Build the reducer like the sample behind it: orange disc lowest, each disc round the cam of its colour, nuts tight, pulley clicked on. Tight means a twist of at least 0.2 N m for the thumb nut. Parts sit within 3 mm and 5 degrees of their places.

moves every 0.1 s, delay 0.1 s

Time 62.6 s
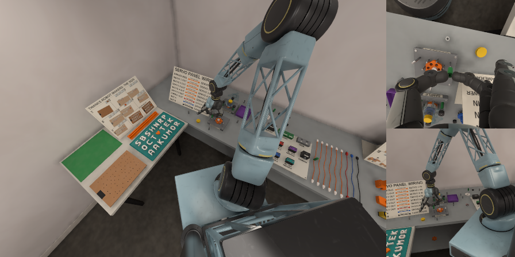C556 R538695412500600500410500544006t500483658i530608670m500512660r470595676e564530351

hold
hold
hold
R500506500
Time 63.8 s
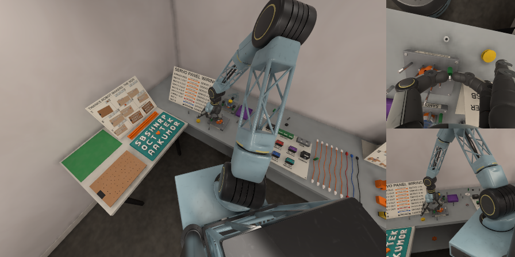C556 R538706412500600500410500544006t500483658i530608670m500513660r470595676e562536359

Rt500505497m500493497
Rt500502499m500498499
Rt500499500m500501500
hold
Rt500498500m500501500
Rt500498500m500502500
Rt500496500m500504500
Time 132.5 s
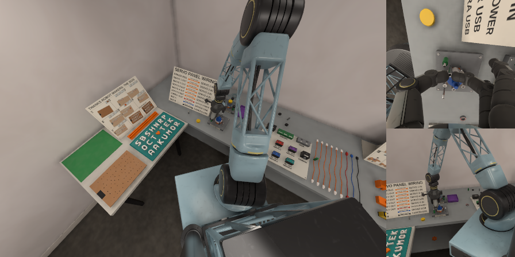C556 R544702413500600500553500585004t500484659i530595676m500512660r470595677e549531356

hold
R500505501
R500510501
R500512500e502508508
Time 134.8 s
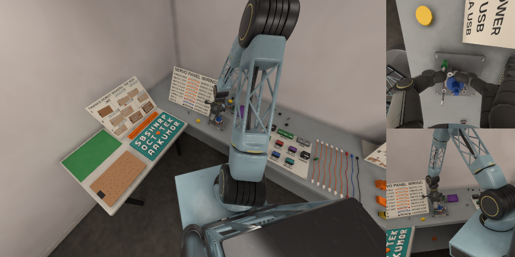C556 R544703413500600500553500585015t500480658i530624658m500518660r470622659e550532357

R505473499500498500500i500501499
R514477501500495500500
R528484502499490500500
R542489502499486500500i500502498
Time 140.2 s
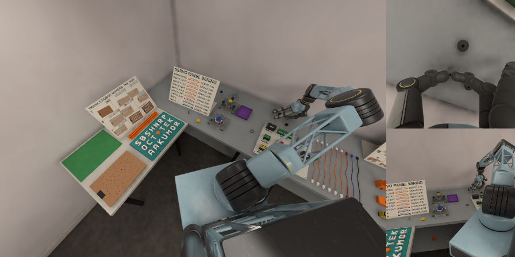C556 R701712419500600500401500517004t500484658i530622660m500511660r470624657e647589332

Ri500492507r500493506
R495496500t500507496i500492506m500490495r500492506
R487489499i500493505r500491506
R474483497i500494504r500493505
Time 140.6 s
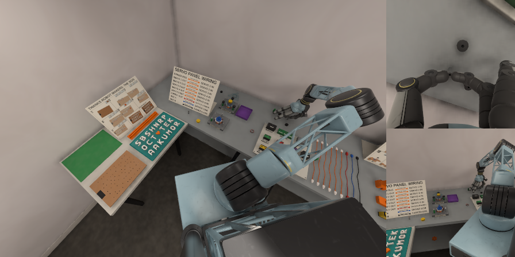C556 R700711419500600500401500517004t500484658i530612667m500511660r470614666e646586331

R459481496500499500500i500494504r500492505
R449483495r500492505e487462492
R444485495499499500500e485464493
R442487494499498501500i500498501r500495503e482465496
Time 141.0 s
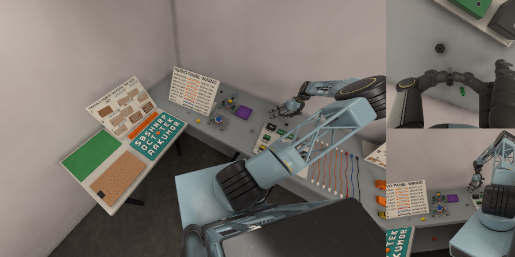C556 R682704418501600500401501516004t500484659i530606671m500511660r470604672e640569328

R440488495e480467498
R440490495500498501500
R441491494i500498501r500498501
R440491495500498501500
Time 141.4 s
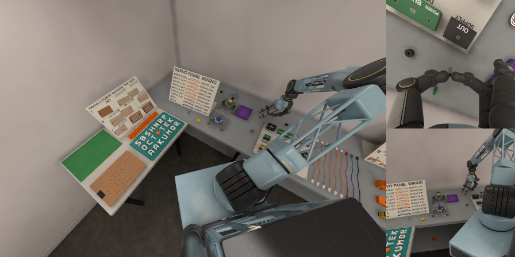C556 R656699415501600501401501513004t500484659i530604672m500511660r470601674e630554328

R440491495i500497501
R441492494499498501500e478479503
R440493495i500497501r500499500
R440494495499499501500i500495502
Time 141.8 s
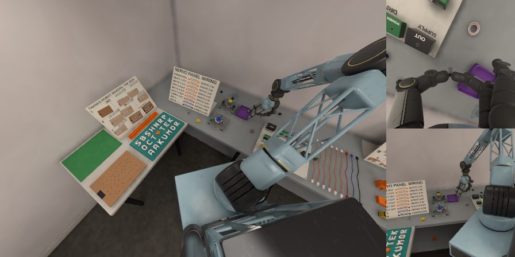C556 R630695413501600500401501511004t500484659i530601674m500511660r470600675e619544330

R440494495500498501500
R440495494500498501500i500496502r500497501
R441495494
R440496495499498501500e476488508
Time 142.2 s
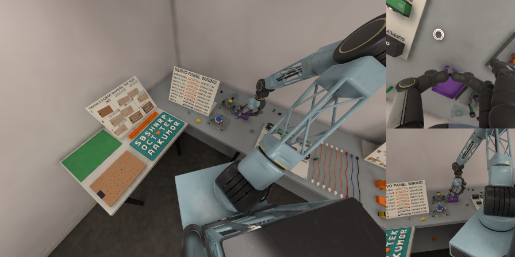C556 R603693410501600500400501509004t500484659i530596676m500511660r470597675e606535334

R440496495e476490509
R441497494500498501500e473490510
R440499494e472491511
R440500495500498501500e471494513
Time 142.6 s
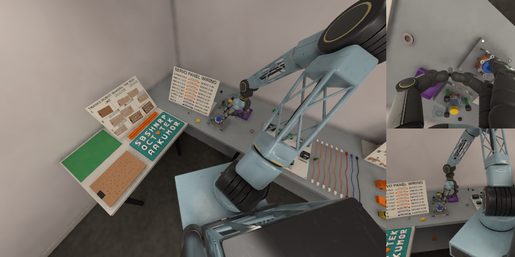C556 R577692408500600500400500506004t500484659i530595676m500511660r470596676e593531338

R441502495e471496514
R445505495e473499516
R453508495500499500500
R468512497
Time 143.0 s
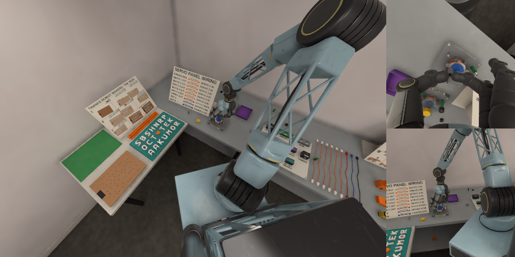C556 R553693405500600500400500505004t500484659i530595676m500511660r470596676e580530345

R484515499500499501500
R496512499
hold
R500500500
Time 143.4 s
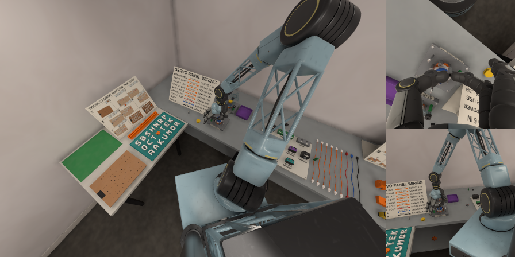C556 R546699405500600500400500503004t500484659i530595676m500511660r470596676e578532349

R500500500
hold
hold
hold
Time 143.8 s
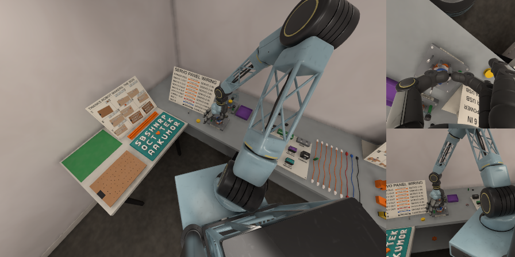C556 R546699405500600500400500503004t500484659i530595676m500511660r470596676e578532349

R501501500
R501503501
R501505502
R500505502
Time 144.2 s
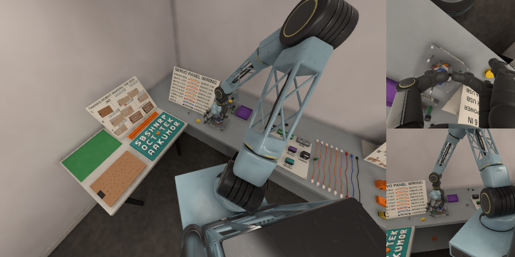C556 R546700405500600500400500503004t500484659i530595676m500511660r470596676e578533350

R500505501
R500504500
hold
hold
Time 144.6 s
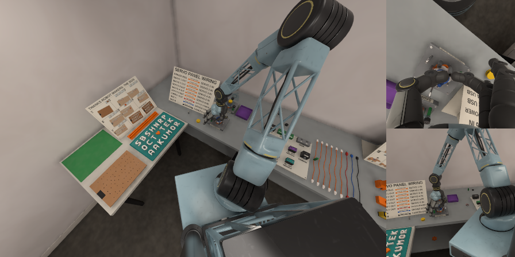C556 R546702405500600500400500503004t500484659i530595676m500511660r470596676e578534352

R500500500
hold
R500501500
R500505500
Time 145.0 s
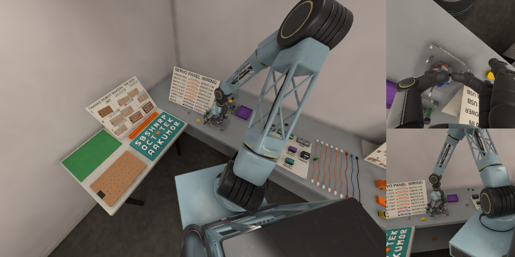C556 R546702405500600500400500503004t500484659i530595676m500511660r470596676e578534352

R500509500
R500511500
R500510500
R500506500
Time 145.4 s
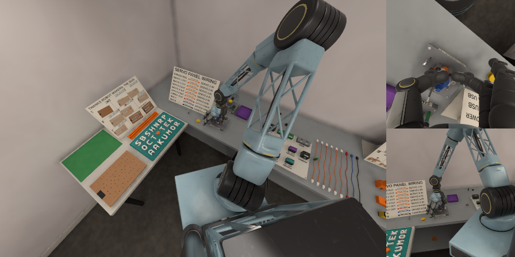C556 R546706405500600500400500504004t500484659i530595676m500511660r470596676e577537355

R500502500
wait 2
Rt500503498m500495497
Rt500499500m500499500
Rm500501500
hold
Rt500498501m500502500
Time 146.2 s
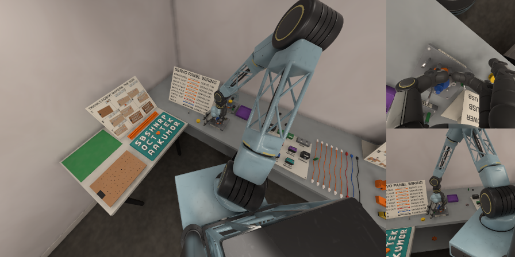C556 R546706405500600500400500503005t500484658i530595676m500512661r470596676e577537355

Rt500497501m500502500
Rt500493501i500502499m500505500r500502499
Rt500493501i500515492m500505500r500515492
Rt500493501i500519489r500517491
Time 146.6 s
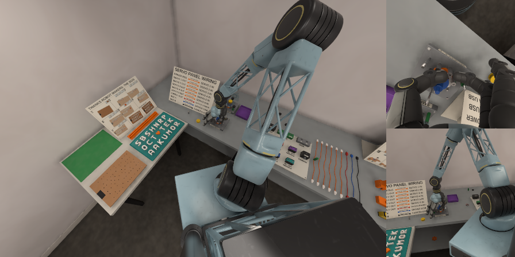C556 R546706405500600500400500503013t500481657i530599674m500516661r470600674e577537355

Ri500519488r500516490
Rt500496501i500516489m500500499r500514490
Ri500511491r500511491
R499497500r500508493
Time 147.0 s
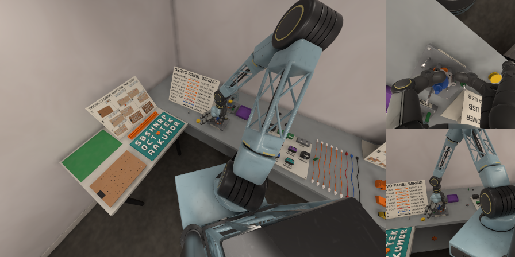C556 R546707405500600500400500503017t500477657i530621660m500518660r470621660e577537355

R498489500t500498502i500503497
R488484499t500500501i500502498r500505496
R473484499500502500500t500503500
R457487502500503500500t500504499
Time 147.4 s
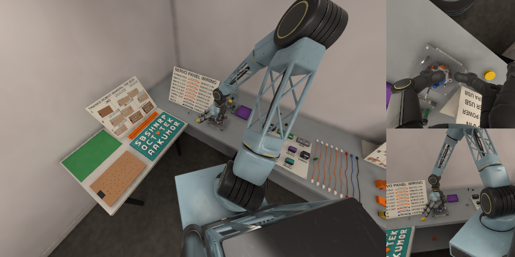C556 R540701405500600500400500505018t500477658i530624657m500517660r470623658e573533353

R445491505499504500500e471499508
R440494511499505500500e469505514
R441497520500505500500t500501500e469510519
R445500529500504500500e471515523
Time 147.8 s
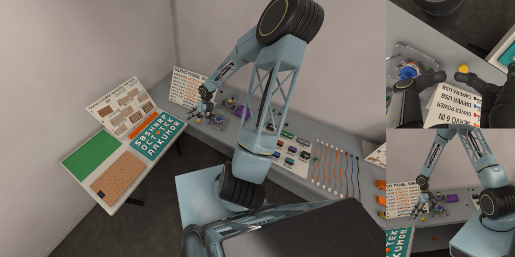C556 R516698410500600500401500512015t500479658i530624657m500517660r470625657e560535358

R451503539500504501500
R459506545500504501500
R466508548501504500500
R475511542501504500500
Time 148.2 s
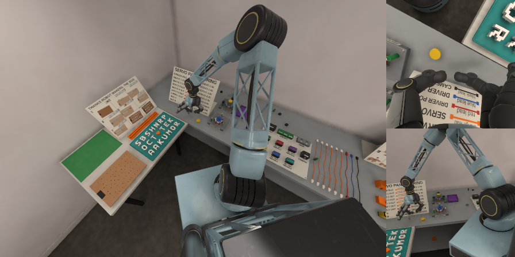C556 R497700429501600499402501518015t500479658i530624657m500518660r470625657e549546370

R484514530
R492512518501501501500
hold
R500501501
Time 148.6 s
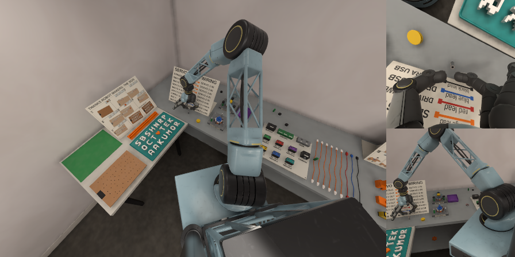C556 R492705438500600499402500520015t500479658i530624657m500518660r470625657e546554376

hold
R501500500
hold
hold
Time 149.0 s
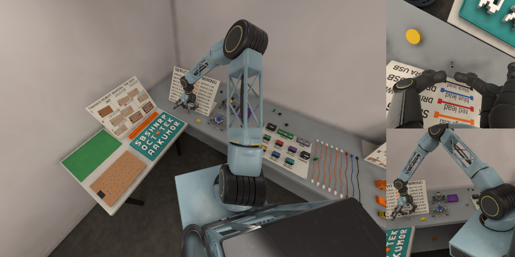C556 R492705438500600500402500520015t500479658i530624657m500518660r470625657e546553376

hold
R498506499500503500500
R496512497500505500500
R495515497500504500500
R497514498500503500500
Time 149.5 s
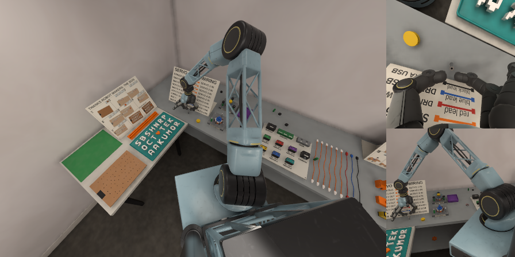C556 R491708437500600500403500525015t500479658i530624657m500518660r470625657e544555377

R499510499
R500507500
R500503500501500500500
hold
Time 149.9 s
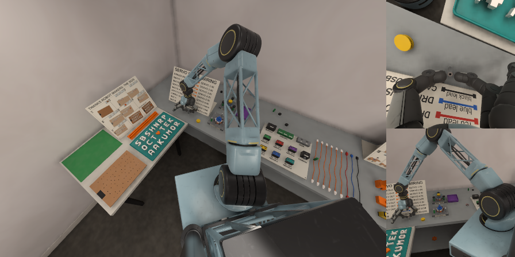C556 R491713437500600500404500527015t500479658i530624657m500518660r470625657e542557378

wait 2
Rt500502500m500499500
Rt500505500m500495500
hold
Rt500505500m500495500
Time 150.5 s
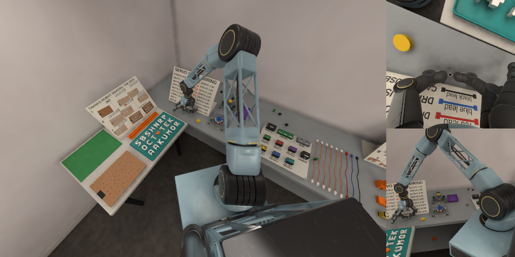C556 R491713437500600500404500527009t500482658i530624657m500515660r470625657e542557378

Rt500504500m500495500
Rt500504500m500495500
Rt500500499i500500501m500498499r500499501
Rt500502497i500497503m500494496r500496503
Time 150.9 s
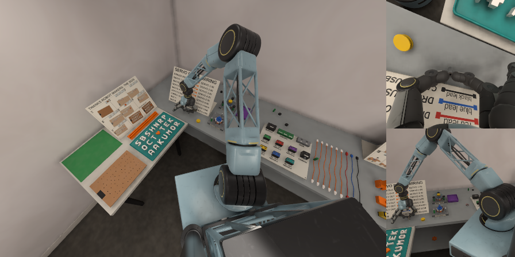C556 R491712437500600500404500527004t500485659i530624657m500512661r470625657e542557378

Rt500505496i500493506m500491494r500493506
Ri500493506r500493506
R501499499t500507496i500492506m500491495r500492506
R507492497i500492506r500492506e510495496
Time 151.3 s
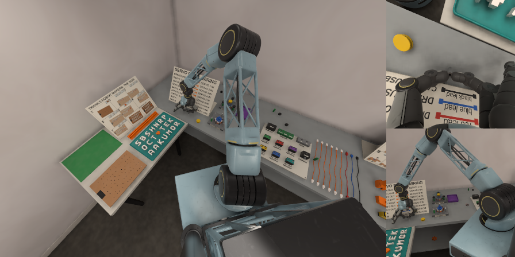C556 R491712437500600500404500527004t500484658i530618662m500511660r470618663e542557378

R517483494500499500500i500492506r500492506e517487491
R533478490500497500500i500492505r500492505
R545478486500496500500i500492505r500492505
R554480483499496500500i500492505r500493504
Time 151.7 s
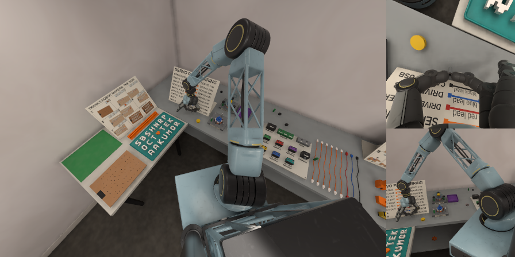C556 R501705433500600501403500524004t500484658i530608669m500512660r470608670e552548372

R557482481499495500500i500492505r500493504
R559486481499495500500
R559488481499495500500r500495502
R558492481499495499500e537488476
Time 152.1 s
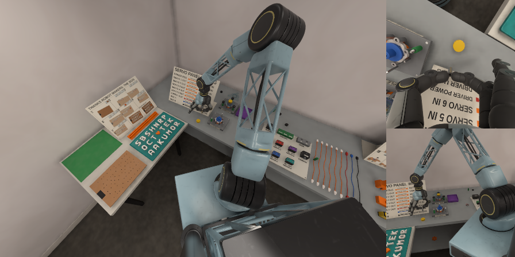C556 R526698425500600500401500517004t500484658i530600675m500512660r470600674e569539360

R553497482500495499500r500497501
R540504487500497500500r500496501
R526508492499498500500
R512507496
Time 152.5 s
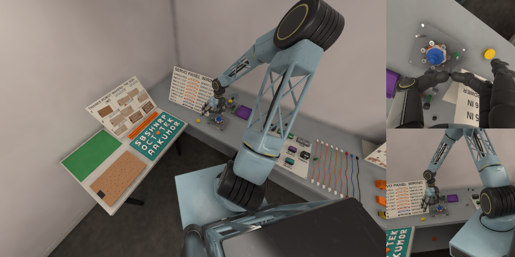C556 R544697419500600501401500511004t500484658i530599675m500512660r470596675e578537354

R504503499
hold
hold
hold
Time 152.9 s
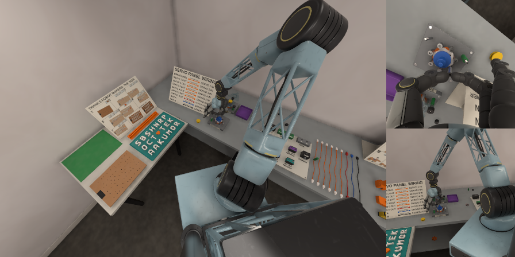C556 R548699418500600500400500510004t500484658i530599675m500512660r470594676e580538354

R500500501
R500501501
R500503502
R500505503
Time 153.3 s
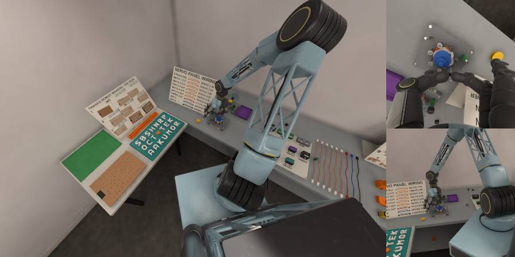C556 R548699418500600500400500510004t500484658i530599675m500512660r470594676e580538355

R500505502
R500504500
R500502499
R500501499
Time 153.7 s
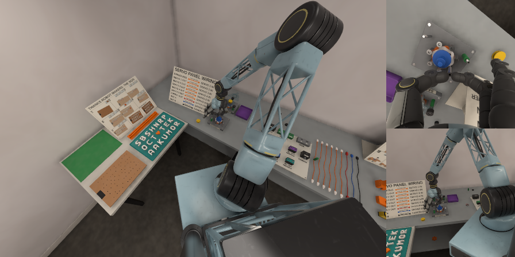C556 R548701419500600500400500510004t500484658i530599675m500512660r470594676e580539356

hold
hold
R500505500
R500510500
R499511500
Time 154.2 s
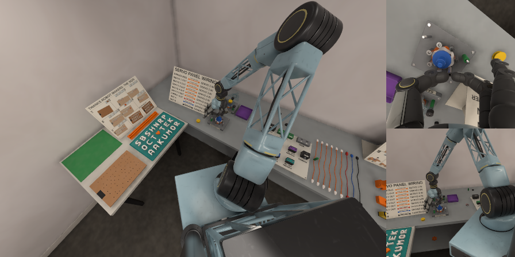C556 R548703419500600500400500510004t500484658i530599675m500512660r470594676e580541358

R499509500
R500506499
hold
hold
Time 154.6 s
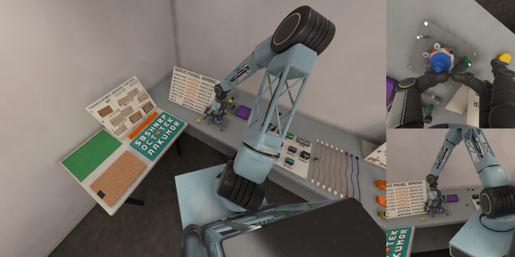C556 R548706419500600500400500510004t500484658i530599675m500512660r470594676e579542359

Rt500505497m500493496
R500500500t500502499m500497499
Rt500499500m500501500
hold
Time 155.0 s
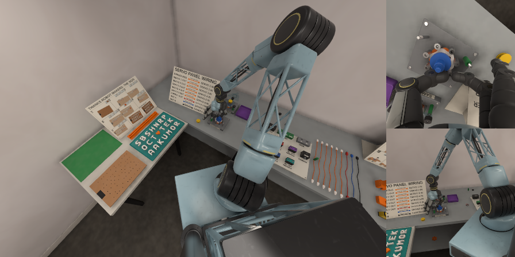C556 R548706419500600500400500510004t500484658i530599675m500512660r470594676e579542359

Rt500498500
Rt500498500m500502500
Rt500496500i500503498m500504500r500504498
Rt500492500i500511494m500508500r500512494
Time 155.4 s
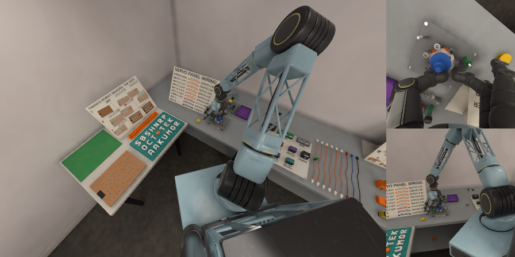C556 R548706419500600500400500510007t500483658i530599675m500513660r470594676e579542359

Rt500487501i500515490m500510500r500516492
Rt500484501i500517488m500511500r500520488
Rt500485501i500511491
Rt500488501i500511491r500512492
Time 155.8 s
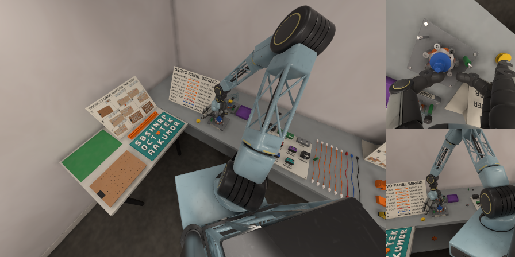C556 R548706419500600500400500510031t500470658i530613666m500525660r470613666e579542359

Rr500508494
Rt500496501i500507494r500506495
Rt500499501
Rt500501501i500505496
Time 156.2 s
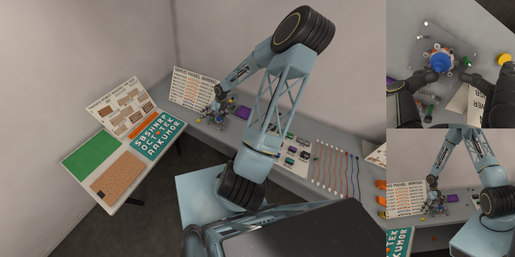C556 R548706419500600500400500510041t500463657i530620661m500527660r470624658e579542359

Rt500502501i500505496
Rt500503501i500503497
Rt500504501
Rt500504501i500502498
